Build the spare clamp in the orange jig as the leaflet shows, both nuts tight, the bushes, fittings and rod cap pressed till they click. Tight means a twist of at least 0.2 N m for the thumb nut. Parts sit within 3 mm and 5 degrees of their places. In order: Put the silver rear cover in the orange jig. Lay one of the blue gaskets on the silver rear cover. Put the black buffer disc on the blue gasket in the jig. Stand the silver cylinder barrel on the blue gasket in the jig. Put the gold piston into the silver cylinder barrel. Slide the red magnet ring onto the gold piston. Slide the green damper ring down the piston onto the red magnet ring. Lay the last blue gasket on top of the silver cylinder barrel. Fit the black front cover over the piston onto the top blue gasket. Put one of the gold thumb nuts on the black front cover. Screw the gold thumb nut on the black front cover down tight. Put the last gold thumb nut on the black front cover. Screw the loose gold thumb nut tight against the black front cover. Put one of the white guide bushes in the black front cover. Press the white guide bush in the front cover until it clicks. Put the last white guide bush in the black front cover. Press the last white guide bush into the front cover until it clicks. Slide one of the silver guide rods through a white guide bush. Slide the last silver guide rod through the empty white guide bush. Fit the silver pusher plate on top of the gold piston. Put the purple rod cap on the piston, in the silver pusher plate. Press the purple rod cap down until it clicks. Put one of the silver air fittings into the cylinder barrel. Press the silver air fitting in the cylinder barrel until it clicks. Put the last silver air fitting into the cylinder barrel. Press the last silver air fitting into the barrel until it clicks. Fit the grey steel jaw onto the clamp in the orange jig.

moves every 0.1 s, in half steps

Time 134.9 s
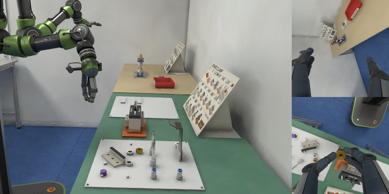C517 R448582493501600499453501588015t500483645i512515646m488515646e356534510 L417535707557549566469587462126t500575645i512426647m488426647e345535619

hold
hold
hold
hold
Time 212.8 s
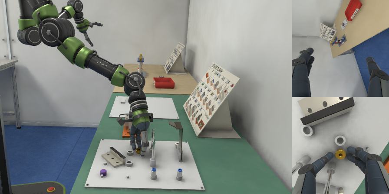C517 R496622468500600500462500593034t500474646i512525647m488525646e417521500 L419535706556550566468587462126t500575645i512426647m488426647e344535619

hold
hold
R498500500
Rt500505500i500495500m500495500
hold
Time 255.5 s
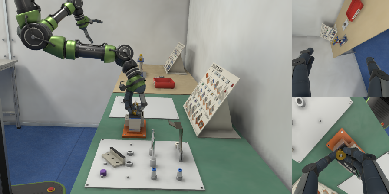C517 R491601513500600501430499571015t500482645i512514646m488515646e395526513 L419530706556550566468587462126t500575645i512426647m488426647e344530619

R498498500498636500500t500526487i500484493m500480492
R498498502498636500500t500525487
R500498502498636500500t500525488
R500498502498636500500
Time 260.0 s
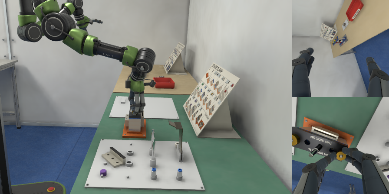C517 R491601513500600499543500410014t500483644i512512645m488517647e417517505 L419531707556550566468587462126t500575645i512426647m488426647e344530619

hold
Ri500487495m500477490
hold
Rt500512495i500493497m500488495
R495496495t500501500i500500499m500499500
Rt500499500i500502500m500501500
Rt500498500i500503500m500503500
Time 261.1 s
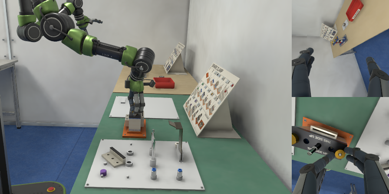C517 R491600513499600500541500409027t500477645i512519645m488522647e416517505 L419530706556550566468587462126t500575645i512426647m488426647e344530619

Rt500499500i500504501
hold
R498490498
R498478498
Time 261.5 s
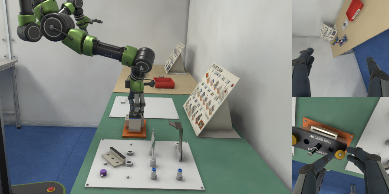C517 R491600513499600500541500409030t500476645i512523646m488523647e416517505 L419531706556550566468587462126t500575645i512426647m488426647e344530619

R498468500
R498464500
R498470500
hold
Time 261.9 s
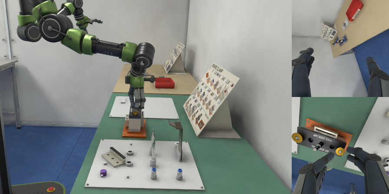C517 R491595513500600500541500409030t500476645i512523646m488523647e415518505 L419530706556550566468587462126t500575645i512426647m488426647e344530619

hold
hold
hold
R499492492500514500500t500501500i500499500m500498500
R501486486500530500500t500506499i500495499m500494499
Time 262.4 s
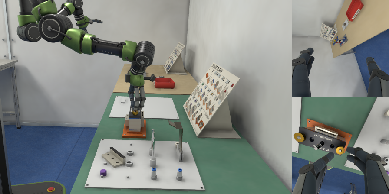C517 R491594513499600500540500408030t500476645i512523646m488523647e414518505 L419531706556550566468587462126t500575645i512426647m488426647e344530619

R504478475498548500500t500502500i500498500m500497500
R505474471496558501500t500499501i500500501m500501500
R503476471496554501500t500497501i500502501
R502480477498544500500
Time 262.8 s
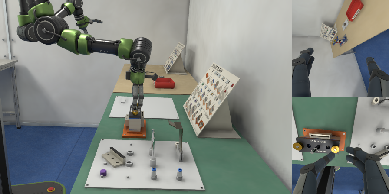C517 R492591508499600498513498401027t500477645i512522647m488521647e410520504 L419530706556550566468587462126t500575645i512426647m488426647e344530619

R501486486498528500500
hold
R500496498500506500500
hold
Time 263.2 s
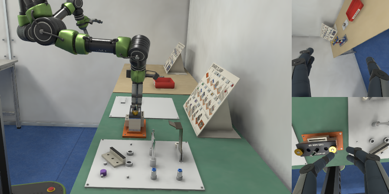C517 R492589507498600498501498400029t500477645i512522647m488522647e409521504 L419531706556550566468587462126t500575645i512426647m488426647e344530619

hold
hold
B503498500
B512494500
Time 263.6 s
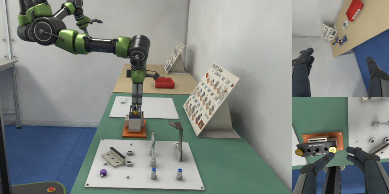C517 R493589506498600498500498400029t500477645i512522647m488523647e409521503 L419530706556549566468587462126t500575645i512426647m488426647e344530619

B524487500
B536481500
R509508496 B544477500
B548476500
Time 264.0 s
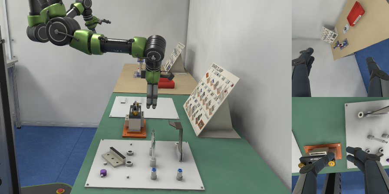C517 R510589502498600498500498400029t500477645i512522647m488523647e424521500 L437530702556549566468587462126t500575645i512426647m488426647e359530616

B547476500
B542478500
B533482500
B522489500
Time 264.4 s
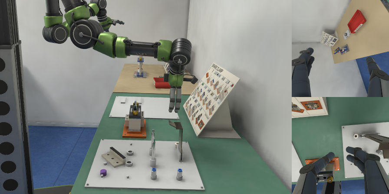C517 R530590498498600498501498400029t500477645i512522647m488523647e443521495 L456531698556550566467587462126t500575645i512426647m488426647e379530611

hold
hold
hold
hold
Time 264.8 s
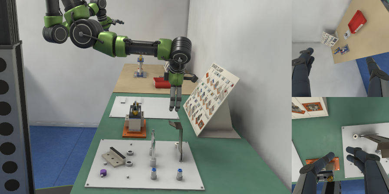C517 R529589498498600498501498400029t500477645i512522647m488523647e445522495 L455530698556549566468587462126t500575645i512426647m488426647e381530610

hold
hold
hold
hold
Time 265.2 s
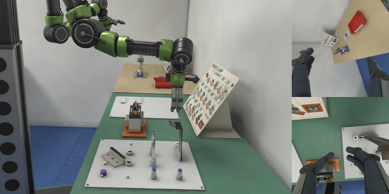C517 R530590498498600498501498400029t500477645i512522647m488523647e446521495 L457531698556550566468587462126t500575645i512426647m488426647e381530611

hold
hold
hold
hold
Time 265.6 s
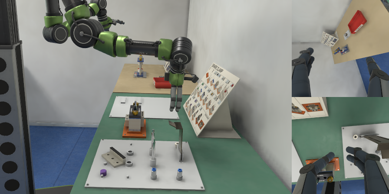C517 R529589498498600498500498400029t500477645i512522647m488523647e446521495 L456530698556550566468587462126t500575645i512426647m488426647e381530611

hold
R502510498498518500500
R504522497498536500500
R505536495496560501500
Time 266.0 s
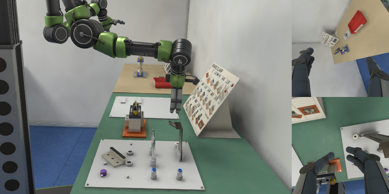C517 R530591498498600498493497400029t500477645i512522647m488523647e445522495 L457531698556550566468587462126t500575645i512426647m488426647e381530611

R508544490494576501500
R512552486494588499500
R513554481492592499500
R511556474491594498500
